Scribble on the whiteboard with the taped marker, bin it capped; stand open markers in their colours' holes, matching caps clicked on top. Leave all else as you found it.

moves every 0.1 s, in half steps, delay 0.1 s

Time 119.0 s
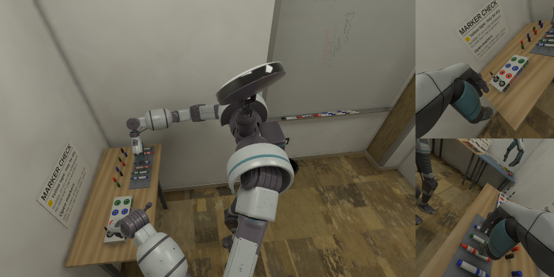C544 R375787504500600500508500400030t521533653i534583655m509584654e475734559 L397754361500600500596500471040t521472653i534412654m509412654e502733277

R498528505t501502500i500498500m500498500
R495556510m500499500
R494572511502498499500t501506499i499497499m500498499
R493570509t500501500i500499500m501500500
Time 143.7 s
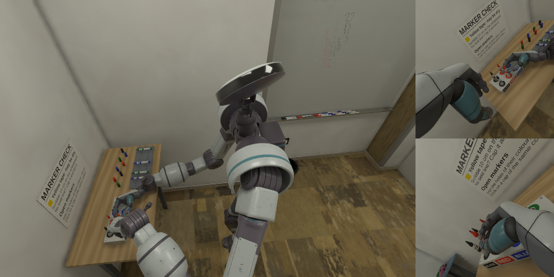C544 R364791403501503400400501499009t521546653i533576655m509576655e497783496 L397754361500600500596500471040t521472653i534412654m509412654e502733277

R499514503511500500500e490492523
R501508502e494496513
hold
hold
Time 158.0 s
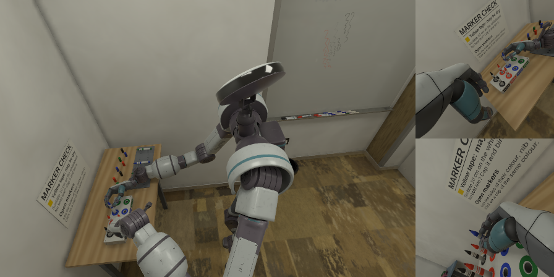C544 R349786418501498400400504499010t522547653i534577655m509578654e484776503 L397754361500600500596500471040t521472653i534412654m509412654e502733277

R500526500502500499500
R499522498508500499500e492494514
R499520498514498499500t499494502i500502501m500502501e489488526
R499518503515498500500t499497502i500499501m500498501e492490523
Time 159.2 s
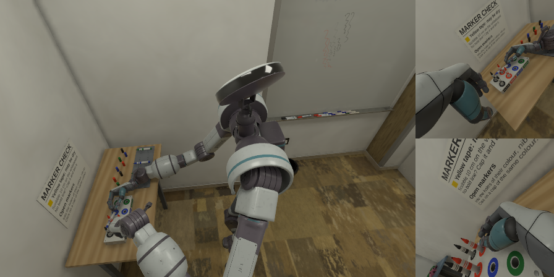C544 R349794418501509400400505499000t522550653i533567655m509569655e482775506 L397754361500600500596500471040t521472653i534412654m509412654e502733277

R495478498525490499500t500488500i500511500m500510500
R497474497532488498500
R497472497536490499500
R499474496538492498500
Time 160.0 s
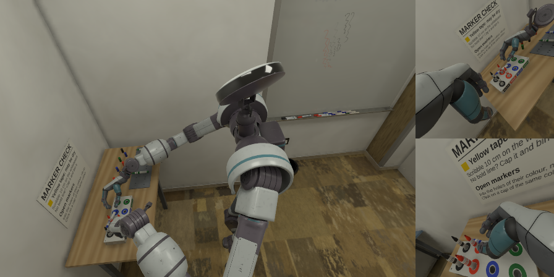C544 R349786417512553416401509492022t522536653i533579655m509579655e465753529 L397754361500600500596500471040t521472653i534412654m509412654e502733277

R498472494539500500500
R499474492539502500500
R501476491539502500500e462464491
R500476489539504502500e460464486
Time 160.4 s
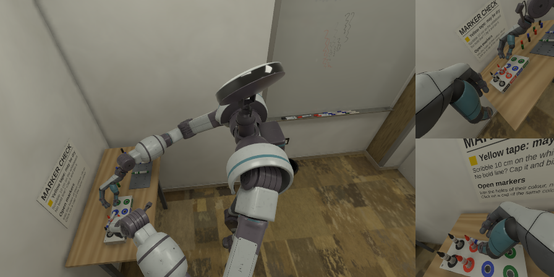C544 R349782416512574434401512496022t522536653i533579655m509579655e457745530 L397754361500600500596500471040t521472653i534412654m509412654e502733277

R500476489537506503500
R503482490537506501500
R501480491537506503500
R500478489537508503500
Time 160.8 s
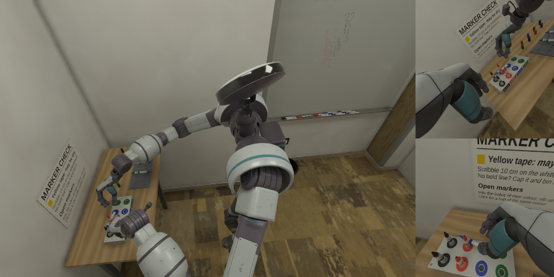C544 R349778416508590456401510503022t522536653i533579655m509579655e449738526 L397754361500600500596500471040t521472653i534412654m509412654e502733277

R502482489537508503500
R502482489537508503500
R502484489537510503500e458468452
R502486489536510503500
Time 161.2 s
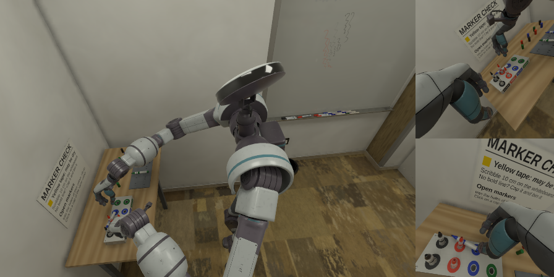C544 R349774415502598481401505513022t522536653i533579655m509579655e441733518 L397754361500600500596500471040t521472653i534412654m509412654e502733277

R503490490529508502500
R502494493520504501500
hold
R502500499504500499500
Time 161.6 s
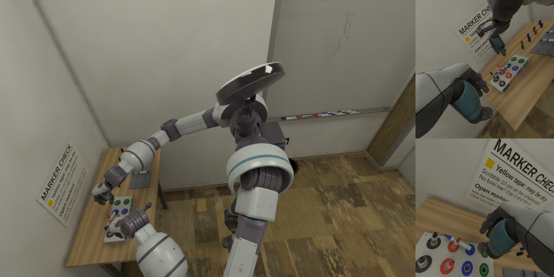C544 R349772414500600499402500518022t522536653i533579655m509579655e435728510 L397754361500600500596500471040t521472653i534412654m509412654e502733277

hold
R501500497500500500500
R499504498
R498524494
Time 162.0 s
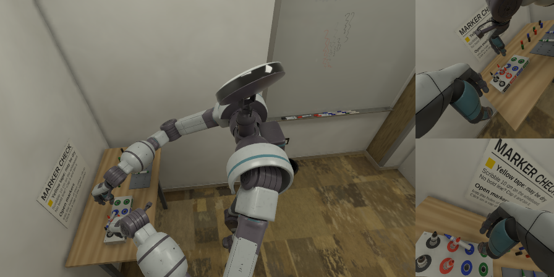C544 R349772414500600500402500519022t522536653i533579655m509579655e435728509 L397754361500600500596500471040t521472653i534412654m509412654e502733277

R496546489
R496566491
R497572497e512522493
R501574502e514520497
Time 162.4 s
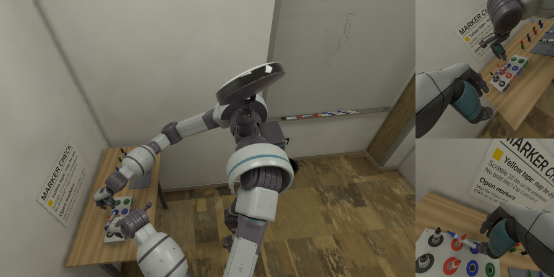C544 R348783412500600500402500518022t522536653i533579655m509579655e436732506 L397754361500600500596500471040t521472653i534412654m509412654e502733277

R501566502
R501552502
R502540499
R499528498
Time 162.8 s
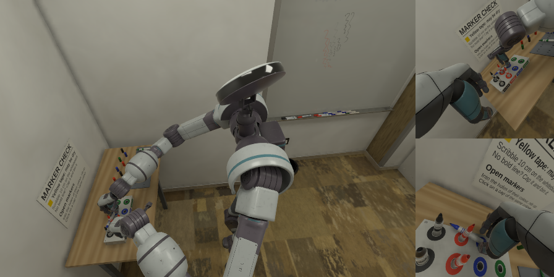C544 R348796413500600500402500519022t522536653i533579655m509579655e439736505 L397754361500600500596500471040t521472653i534412654m509412654e502733277

R500518500
hold
hold
hold
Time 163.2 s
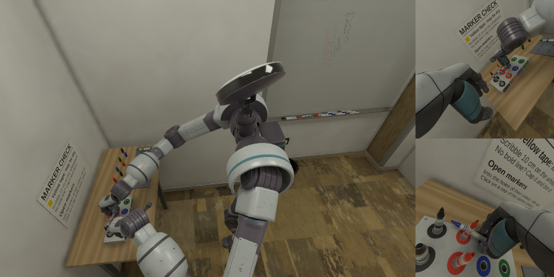C544 R348799413500600500402500519022t522536653i533579655m509579655e440738504 L397754361500600500596500471040t521472653i534412654m509412654e502733277

hold
R500504500
R500506500
hold
hold
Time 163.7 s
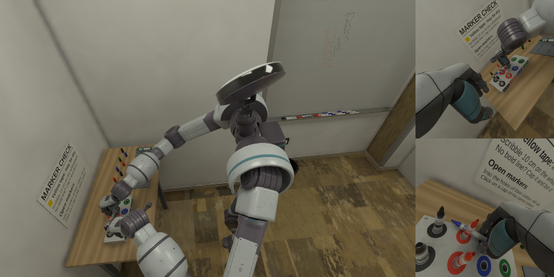C544 R348800413500600500402500519022t522536653i533579655m509579655e440738504 L397754361500600500596500471040t521472653i534412654m509412654e502733277

hold
hold
R500504500
R500506500
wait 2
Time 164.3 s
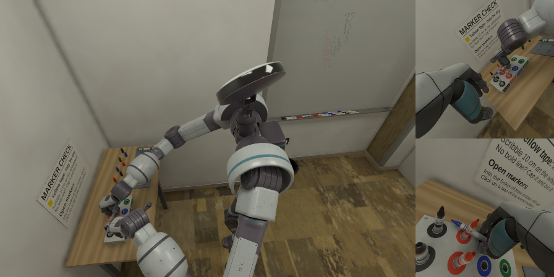C544 R348800413500600500402500519022t522536653i533579655m509579655e440738504 L397754361500600500596500471040t521472653i534412654m509412654e502733277

Rt500504500i500496500m500496500
Rt500505500i500495500m500495500
Ri500495500m500495500
Rt500506500i500494500m500495500
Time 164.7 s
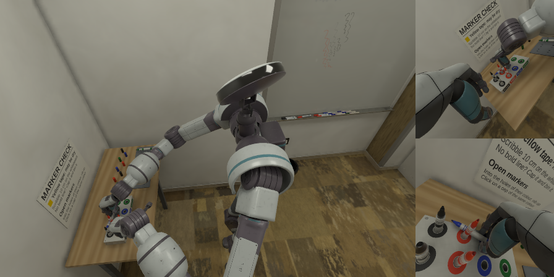C544 R349800413500600500402500518017t521538654i533576655m509576655e440738504 L397754361500600500596500471040t521472653i534412654m509412654e502733277

R498504501t500506500i500495500m500495500
Rt500506500i500499500m500495500
Rt500503499i500498499m500499499
Rt500507498i500496499m500499499
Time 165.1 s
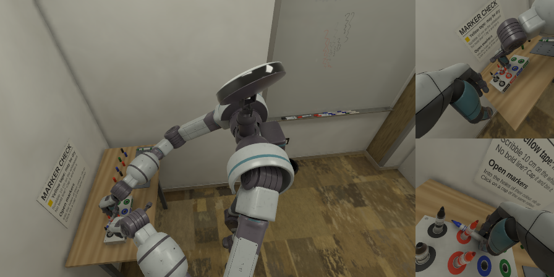C544 R348800413500600499402500519011t521540654i534573655m509571655e440738504 L397754361500600500596500471040t521472653i534412654m509412654e502733277

Rt501510497i499494498m500497498
hold
R500504500
hold
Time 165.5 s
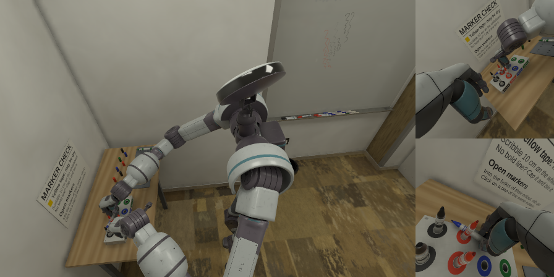C544 R348800413500600500402500519010t521541654i534572655m509571654e440738504 L397754361500600500596500471040t521472653i534412654m509412654e502733277

hold
R503502512
R504500526
R507500540e507494540
R509500550
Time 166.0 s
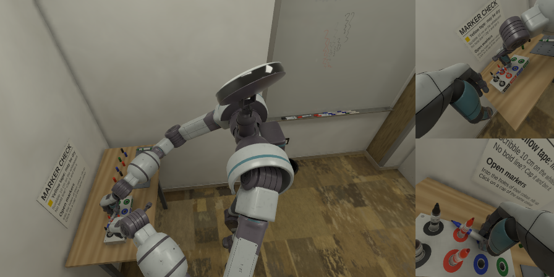C544 R349800416500600500402500519010t521541654i534572655m509572654e441738507 L397754361500600500596500471040t521472653i534412654m509412654e502733277

R511500556
R510500554
R507502540
R504500526
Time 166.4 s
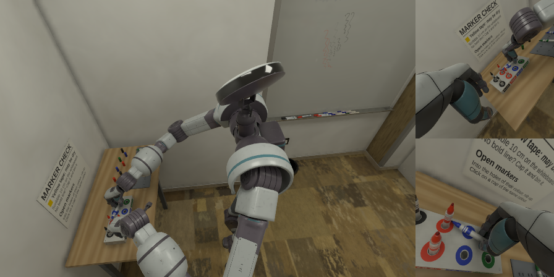C544 R351800427500600500402500518010t521541654i534572655m509572654e444738517 L397754361500600500596500471040t521472653i534412654m509412654e502733277

hold
R501502502
hold
hold
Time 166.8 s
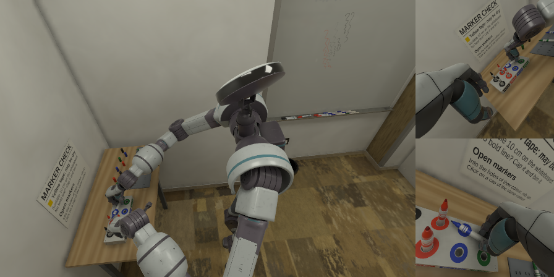C544 R352800430500600500402500519010t521541654i534572655m509572654e445738520 L397754361500600500596500471040t521472653i534412654m509412654e502733277

Rt501507498i500497499
Rt500502500i500499500m500499500
Rt500499500i500501500m500501500
hold
Rt500499500i500501500m500501500
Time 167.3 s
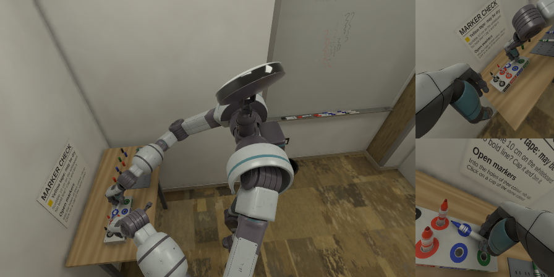C544 R352800430500600500402500519012t521540654i534573655m509572655e445737520 L397754361500600500596500471040t521472653i534412654m509412654e502733277

Rt500499500i500501500m500501500
Rt500497500i500503500m500503500
Rt500493500i500508500m500508500
Rt500491500m500508500
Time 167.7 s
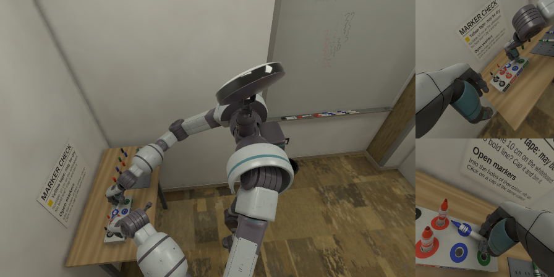C544 R352800430500600500402500519015t521539654i534575655m509575655e445738520 L397754361500600500596500471040t521472653i534412654m509412654e502733277

Rt500492499
Rm500502500
hold
Rt500502500
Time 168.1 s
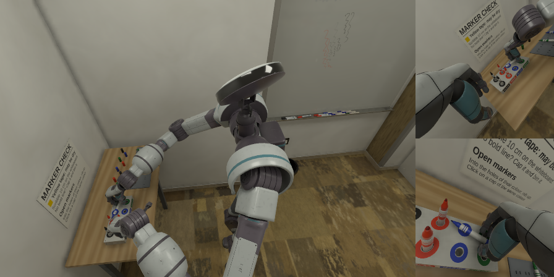C544 R352800430500600500402500519030t521531653i534581655m509582655e445738520 L397754361500600500596500471040t521472653i534412654m509412654e502733277

Rt500504501
hold
R501496502
R501488502t500502500
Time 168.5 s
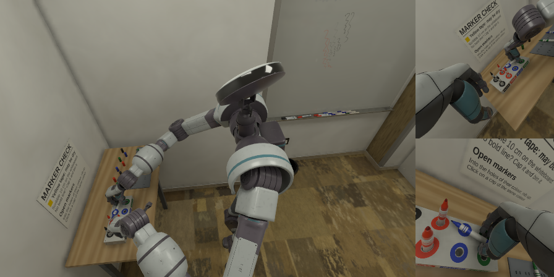C544 R352800430500600500402500519027t521534654i534581655m509582655e445738520 L397754361500600500596500471040t521472653i534412654m509412654e502733277

R500468500e491484506
R498448501e488476509
R498428501e485470510
R502424499
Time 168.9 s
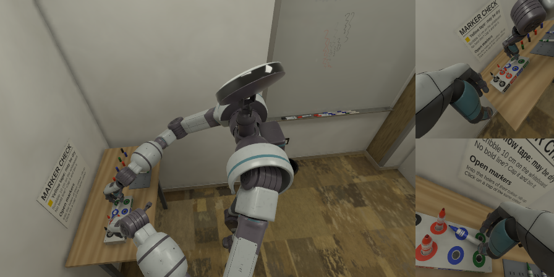C544 R351791430500600500402500519026t521535654i534581655m509582655e444735521 L397754361500600500596500471040t521472653i534412654m509412654e502733277

R500448500
R499482498
R500502500
hold
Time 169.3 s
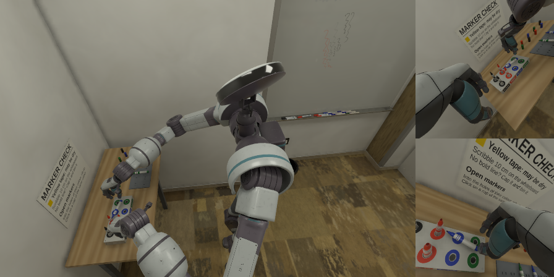C544 R352782430500600500402500519026t521535654i534581655m509582655e442731523 L397754361500600500596500471040t521472653i534412654m509412654e502733277

hold
hold
R499484492t500498500i500502500m500502500
R495464483
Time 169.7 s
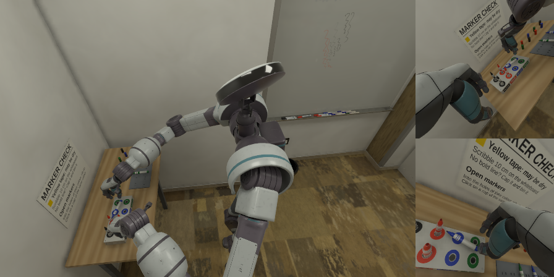C544 R352782430500600500402500519026t521535654i534581655m509582655e442731523 L397754361500600500596500471040t521472653i534412654m509412654e502733277

R489442472
R489432466500502500500e469470471
R487440456
R486462452
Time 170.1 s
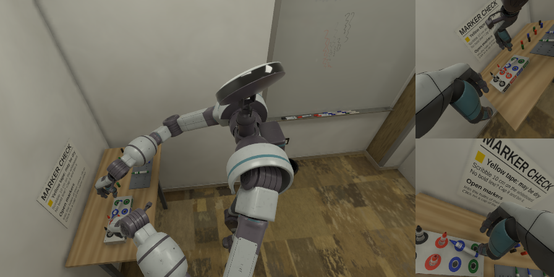C544 R350769424500600500402500519030t521533654i534583655m509584655e438727518 L397754361500600500596500471040t521472653i534412654m509412654e502733277

R489516466
R493556483500502500500
R499564496
R500542500e506512498
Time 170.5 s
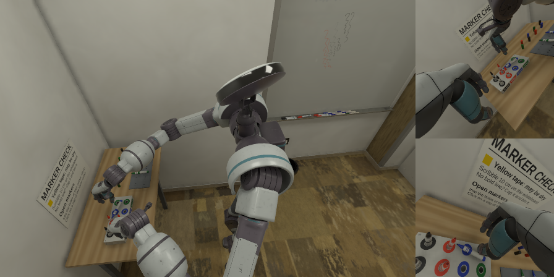C544 R348775417501600500402501520030t521533654i534583655m509584655e435728511 L397754361500600500596500471040t521472653i534412654m509412654e502733277

R501520502
hold
hold
hold
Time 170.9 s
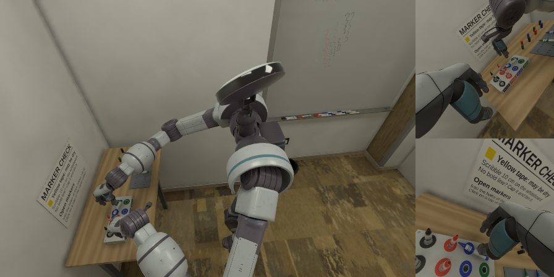C544 R348778417500600500402500520030t521533654i534583655m509584655e436729510 L397754361500600500596500471040t521472653i534412654m509412654e502733277

R504528499t500502500i500498500m500498500
R507556495
R510574494
R507572495
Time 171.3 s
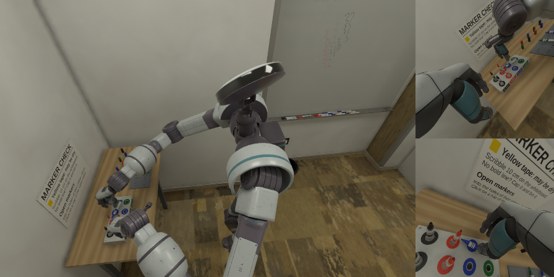C544 R349786416500600500402500520027t521535654i534582655m509582655e437732510 L397754361500600500596500471040t521472653i534412654m509412654e502733277

R505562496e512518491
R502550499e506512493
R500532500
R503526501
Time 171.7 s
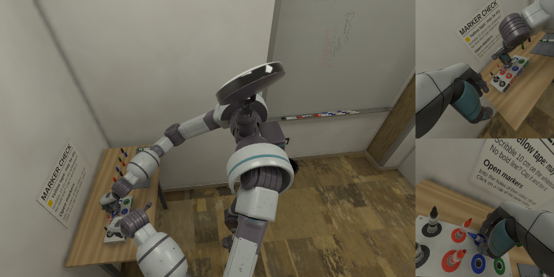C544 R349798416500600500402500520026t521535654i534581655m509582655e440737508 L397754361500600500596500471040t521472653i534412654m509412654e502733277

R500510500
hold
hold
hold
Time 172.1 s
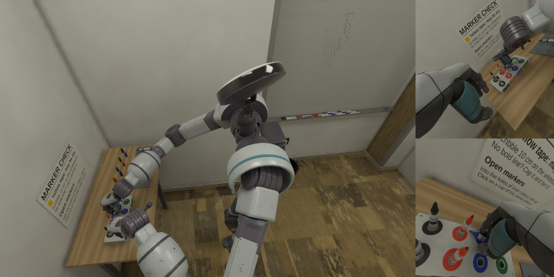C544 R350800416500600499402500520026t521535653i534581655m509582655e441738507 L397754361500600500596500471040t521472653i534412654m509412654e502733277

Rt501502500i500497500m500498500
Rt501505500i500494500m500494500
Ri500494500
Rt501506500i500494500m500494500
Rt501507500i500494500m500494500
